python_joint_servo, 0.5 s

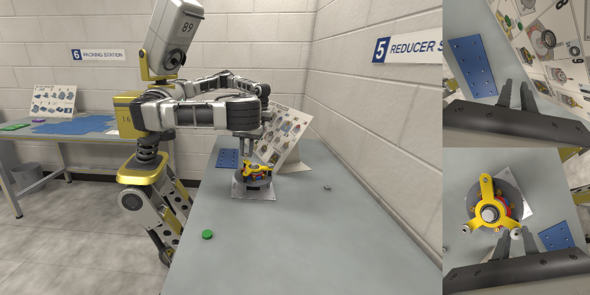R joints 96 25 -96 110 -86 85 -163, 377 -48 130, 0 0 -100, -92 39 0, 25. L joints 102 38 -103 98 -81 84 119, 461 161 148, 0 0 -100, 88 -48 0, 18. Torso joints 382. Base. Camera 275 -854 485, 0 93 -38, 100 0 1
right.servo_j([1.672, 0.440, -1.670, 1.914, -1.504, 1.491, -2.843])
right.gripper.move(0.025)
left.servo_j([1.788, 0.670, -1.793, 1.704, -1.415, 1.467, 2.079])
left.gripper.move(0.018)
torso.move(0.382)
base.move(0.000, 0.000, 0.000)

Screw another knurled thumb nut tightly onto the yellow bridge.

right.servo_j([1.658, 0.440, -1.680, 1.915, -1.522, 1.480, -2.894])
right.gripper.move(0.014)
